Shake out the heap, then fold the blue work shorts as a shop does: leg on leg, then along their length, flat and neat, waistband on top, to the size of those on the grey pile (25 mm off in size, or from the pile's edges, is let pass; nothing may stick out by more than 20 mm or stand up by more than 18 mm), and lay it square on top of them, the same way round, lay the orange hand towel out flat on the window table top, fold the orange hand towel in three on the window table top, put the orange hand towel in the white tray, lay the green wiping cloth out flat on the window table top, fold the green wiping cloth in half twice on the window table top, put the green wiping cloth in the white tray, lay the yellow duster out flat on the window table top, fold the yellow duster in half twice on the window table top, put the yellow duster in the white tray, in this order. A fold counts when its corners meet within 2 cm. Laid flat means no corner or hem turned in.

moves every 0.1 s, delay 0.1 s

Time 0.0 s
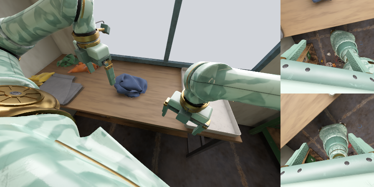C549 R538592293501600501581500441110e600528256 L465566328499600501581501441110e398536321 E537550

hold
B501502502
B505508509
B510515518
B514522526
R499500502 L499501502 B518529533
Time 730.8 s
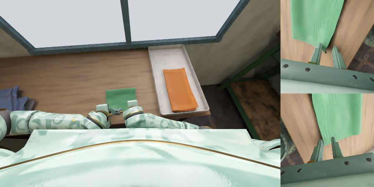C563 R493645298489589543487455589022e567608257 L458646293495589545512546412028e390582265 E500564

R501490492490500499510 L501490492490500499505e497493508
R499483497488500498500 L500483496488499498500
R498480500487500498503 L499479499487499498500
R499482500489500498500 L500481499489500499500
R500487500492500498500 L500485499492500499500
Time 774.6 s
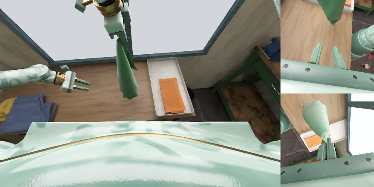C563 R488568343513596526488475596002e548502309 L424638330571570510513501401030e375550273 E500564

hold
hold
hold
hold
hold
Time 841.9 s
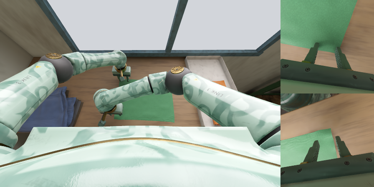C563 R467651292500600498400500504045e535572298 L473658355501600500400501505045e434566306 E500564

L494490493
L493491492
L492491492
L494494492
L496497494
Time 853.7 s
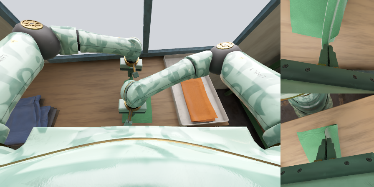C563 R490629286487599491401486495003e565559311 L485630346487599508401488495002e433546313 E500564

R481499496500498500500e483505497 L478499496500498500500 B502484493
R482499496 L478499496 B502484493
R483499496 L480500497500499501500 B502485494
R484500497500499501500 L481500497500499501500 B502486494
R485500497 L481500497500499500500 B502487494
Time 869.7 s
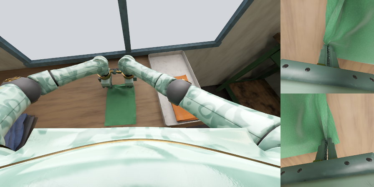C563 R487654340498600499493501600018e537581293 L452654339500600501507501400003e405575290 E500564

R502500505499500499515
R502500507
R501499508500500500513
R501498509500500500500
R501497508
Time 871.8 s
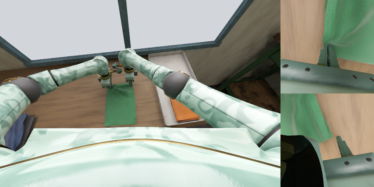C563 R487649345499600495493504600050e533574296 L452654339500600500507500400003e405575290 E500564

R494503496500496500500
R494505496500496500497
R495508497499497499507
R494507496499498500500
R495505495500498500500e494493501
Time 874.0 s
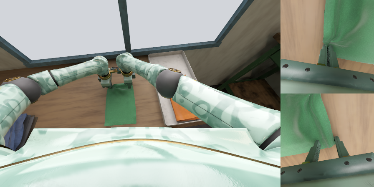C563 R485654343499600496487504599040e526570295 L452654339500600501507501400003e405575290 E500564

R501502495
R501502496500500500494
R501503496499500500500
R501503496499500500495
R501503496
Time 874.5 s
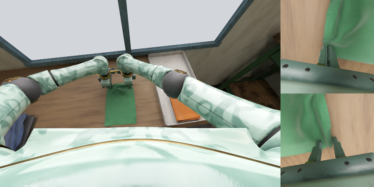C563 R485654341499600497487503599025e532573296 L452654339500600500507500400003e405575290 E500564

R501503496499500500494
R502503496
R502503496499500500495
R501502496
R501503496499500500495
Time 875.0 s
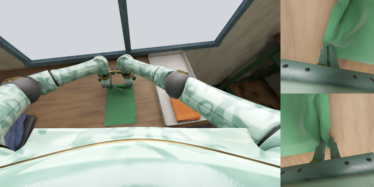C563 R485654340499600495487504599014e534574297 L452654339500600500507500400003e405575290 E500564

R501503496
R501503496500500500495
R501502497500500500495
R502503497
hold
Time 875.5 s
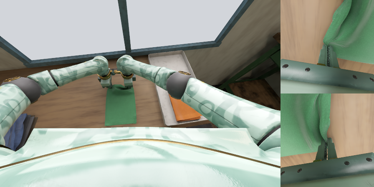C563 R485654338499600495487505599004e536575297 L452654339500600500507500400003e405575290 E500564

R501503498
R501503498499500499490
hold
hold
hold
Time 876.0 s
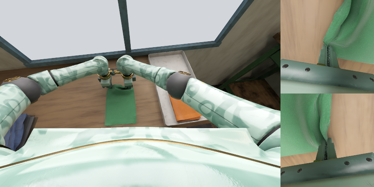C563 R485654338499600495487505599003e536575297 L452654339500600500507500400003e405575290 E500564

hold
R501501498500501500500 L500501497
R501499498501501500500 L500498496500500500500
R502496497502501501500 L500494495500500499500
R502492496502501501500 L501490495
R502489495502502501500 L503488494501500499500
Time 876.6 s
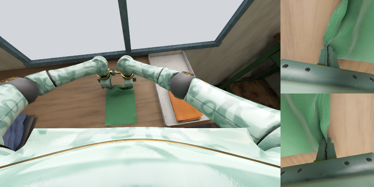C563 R486653337498600497489503599003e540576297 L452653337501600500507500400003e404574289 E500564

R503488495503502501500 L502488492
R504487491503501501500 L501487489501501499500
R504486488502501500500 L502486486502501500500
R504485486502501500500 L501485484502500500500
R503485486502501500500 L500485483502500500500
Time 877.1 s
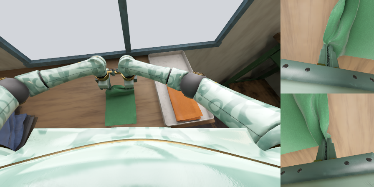C563 R487646333497600502491498600003e550579299 L454646331502600504506504400003e399572287 E500564

R503485485502500500500 L501484484502500500500
R503484486502500500500 L502484484502500501500
R503484486502501500500 L502484484502500501500
R503485487502501499500 L502485484502500500500
R503488489 L501488487
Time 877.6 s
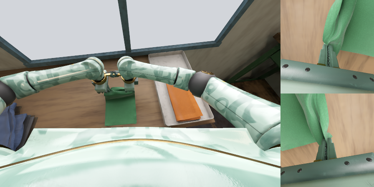C563 R489637325496600507493493599003e558579300 L454637323501600508506508400003e393568284 E500564

R502491493501500500500 L501491491501500500500
R502495497
L500499498
hold
hold
hold
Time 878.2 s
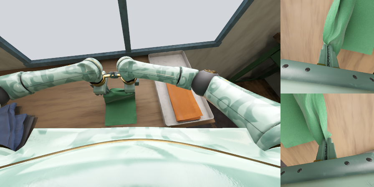C563 R490634323496600508493492599003e560578301 L455634320502600509506509401003e391567283 E500564

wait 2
B499500500
B490499500
B476498500
B464498500
B460498500
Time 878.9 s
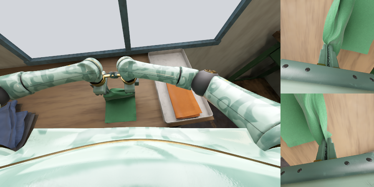C563 R490634322496600508493492599003e560578301 L455634319502600509506509401003e390567284 E500564

B466498500
B480499500
hold
hold
hold
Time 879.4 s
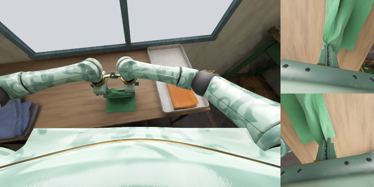C563 R490634323496600508493492599003e560578300 L455634320502600509506509401003e390567283 E500564

hold
hold
hold
hold
hold
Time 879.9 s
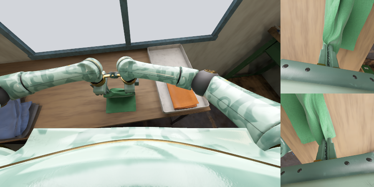C563 R490634323496600508493492599003e560578300 L455634320502600509506509401003e391567283 E500564

R500497499 L500497499
R499495499 L500495499
R499493498499500500500 L501493499499500500500
R500492497498500500500 L502491498
R501491497498500500500 L502490497499500500500
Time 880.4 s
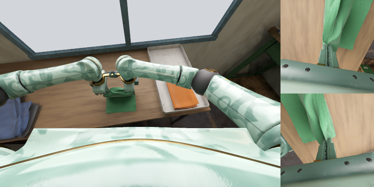C563 R489632322496600507493492599003e560577301 L455632319502600508506508401003e390566283 E500564

R500491497498500499500 L501490497498500500500
R499492497 L501492498
R499494498499500500500 L500494499
L501496499
R500499499 L501498499
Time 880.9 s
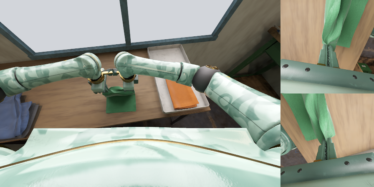C563 R489628321497600505493495600003e560575303 L455628318502600507506506400003e390564285 E500564

hold
hold
hold
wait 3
R500501498503500500500 L500501497502499500500
R499502495505500500500 L500503494505499500500
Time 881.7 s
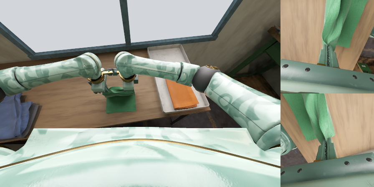C563 R489628321497600505493495600003e560575303 L456628318502600507506507400003e390564285 E500564

R500504492508500501500 L499505490509500501500
R502505490511500501500 L499507487511500501500
R503506489512500500500 L499507486512500501500
R503507489512500500500 L499506487512500501500
R501507489512500501500 L499506488512500501500
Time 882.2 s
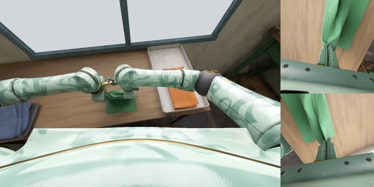C563 R490631316496597522493477597003e562578301 L455631312500597524506524403003e387567279 E500564

R500508489511500501500 L500507487511500500500
R500509489509500500500 L500508488509500500500
R500510490508500500500 L501510489508500501500
R501511491507500500500 L501511491507500501500
R501510492506500500500 L501511491507500500500
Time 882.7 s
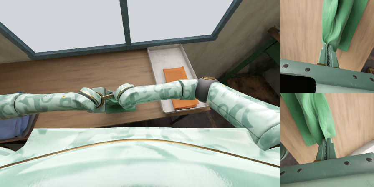C563 R490636311495592539493460592003e563583297 L456636307499591541506541409003e386572272 E500564

R500510492506500500500 L501510491507500500500
R500510491507500501500 L501511491506500501500
R501510492506500501500 L500511493506500501500
R501509494505500500500 L500511495505500500500
R501509496505500500500 L500510496504500500500
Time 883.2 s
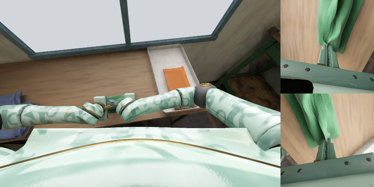C563 R490642307494587549494451587003e563587293 L456642303499586551506551414003e387577267 E500564

R500509496504500500500 L500510497504500500500
R501510496504500500500 L501509498504500500500
R501510497504500500500 L501509498504500500500
R500508498 L500507498503500500500
R500505499502500500500 L500505498502500501500
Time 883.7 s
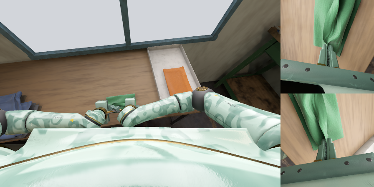C563 R490647305494583556494444583003e562590290 L456647301499582557506557418003e388581265 E500564

R500502500
hold
L500500500
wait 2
R500497502499500500500 L500497501
R500494504498500500500 L500493503499500500500
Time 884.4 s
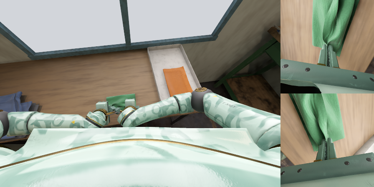C563 R490648305494582557494443582003e562590289 L456648301498582558505558419003e388582264 E500564

R501489507497500500500 L500489507497500499500
R501485508497500500500 L500486509496500499500
R500483510497500500500 L500484510497500500500
R499484510497500500500 L499484510497500500500
R498485511496500500500 L498485511496500500500
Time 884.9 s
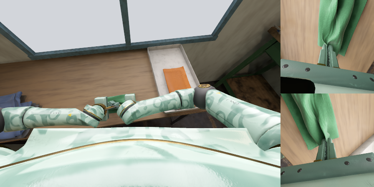C563 R490642309494585552494447585003e563588292 L456642305499584554506554416003e387578266 E500564

R498485512497500500500 L499485511496500500500e498489512
R499485513497500499500e499488510 L500484513497500500500
R499485514497500499500 L500484513497500500500
R498485514497500500500 L499484514497500500500
R498485514497500500500 L498485515497500500500
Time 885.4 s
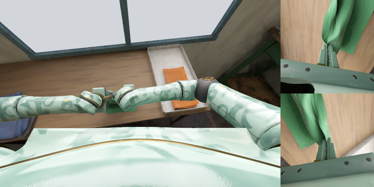C563 R489634316494588547494453588003e563583297 L455634311499587548506548413003e386573272 E500564

R499485514497500500500 L499485516497500500500
R499485513497500500500 L499486515497500500500
R500486513 L499488514
R500487514499500500500 L499489513499500500500
R500491513 L499491513
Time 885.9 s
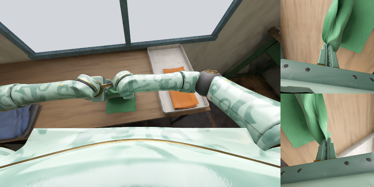C563 R488626323494590542493457590003e563577301 L455627319499590544506544410003e386568277 E500564

R500493512 L500493513
R500495510 L500495509
R500497507 L500496506
R500498503 L500498503
R500499501
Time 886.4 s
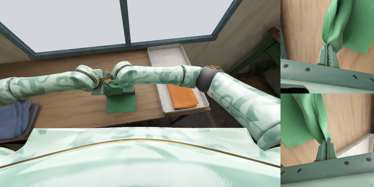C563 R488623329494591542493458590003e562575303 L454623325499590544506544410003e387566279 E500564

hold
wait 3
R500501503 L500501503
R500503506 L499503506
R499506510 L499505510
R498507513 L499507513
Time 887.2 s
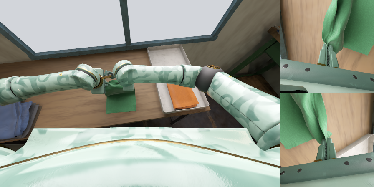C563 R488624331494591542493458590003e562575303 L454624326499590544506544410003e387566280 E500564

R499508514 L499507514
R499507513 L499507513
R499506506 L500505506
R500504498501500500500 L500504498501500500500
R501503490502500500500 L501502490502500500500
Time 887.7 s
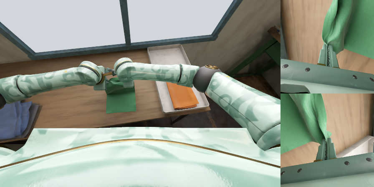C563 R488628337494591542494458590003e560575302 L454628333499590544506543410003e389567281 E500564

R502502484503500500500 L501501485503500500500
R503502483503500500500 L501502483503500500500
R503503483503500500500 L501504483503500500500
R502506484503500500500 L501507484503500500500
R501508485504500500500 L500509484504500501500
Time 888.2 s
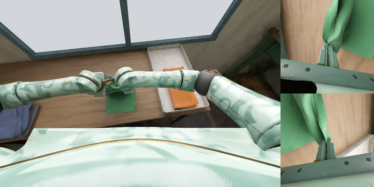C563 R488629330494588546493453588003e563578300 L454629326499588548506548412003e387570277 E500564

R501509486504500500500 L500509484504500501500
R501510485504500500500 L500509485504500500500
R500510486504500500500 L501509487504500500500
R500510487504500500500 L501509488504500500500
R501509490504500500500 L501510490504500500500
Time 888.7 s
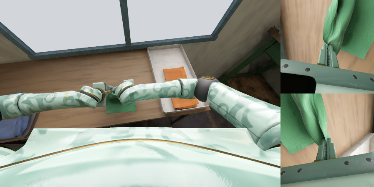C563 R489634322494585552494447585003e563583297 L455634318499584554505554416003e387574272 E500564

R502510491503500501500 L501511492504500500500
R501510492503500501500 L501511493503500501500
R500509493503500500500 L501510493503500501500e502506498
R500510494503500500500e498503497 L501510493503499500500
R501510495503500500500 L501509493503500500500
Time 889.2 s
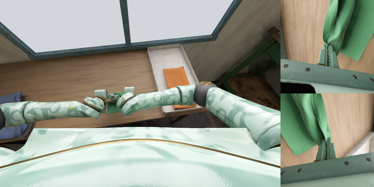C563 R489640317493582557494442581003e563587293 L455640313498581559505559419003e387577268 E500564

R501508495503500500500 L501507494503500500500
R500506495 L500506496
R500503497501500500500 L500503498501500500500
L500501499
hold
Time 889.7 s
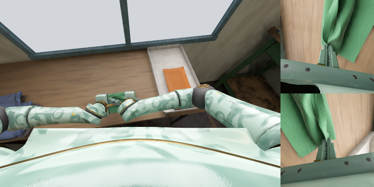C563 R489644315493579561494439579003e562588292 L455644311498578562505562422003e388580267 E500564

hold
hold
R500496502498500500500 L500497502498500500500
R500493503496500500500 L500494504496500500500
R500489505493500500500 L499489506493500500500
R500486506491500499500 L497485508491500500500
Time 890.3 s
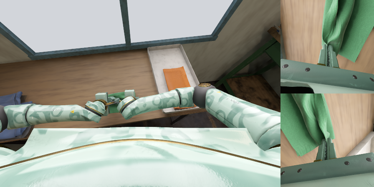C563 R489642316493582557494442582003e563587293 L455642312498581559505559419003e388579268 E500564

R500484508490500499500 L498483509490500499500
R499484509490500499500 L499484510490500499500
R499485511490500499500 L499485510489500500500
R499487512489500499500 L499487511489500500500
R499489512489500499500 L499488513489500499500
